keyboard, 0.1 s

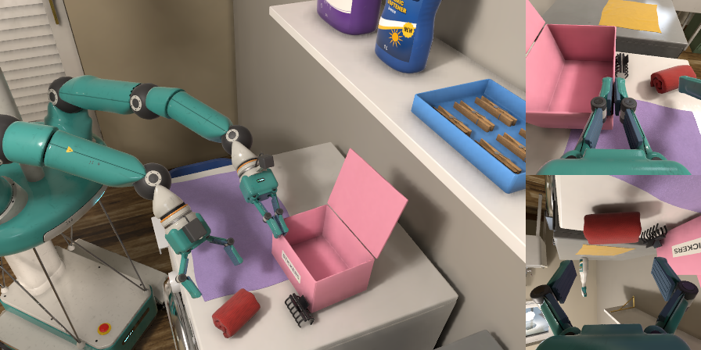R -84 720 527, 56 63 -53, 69 0 72, 96. L 36 699 641, 41 40 -82, -89 -1 -45, 2. Camera 1665, 0 65 76, 100 0 0

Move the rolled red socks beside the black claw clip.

R> d4 f9 s3 L> x2
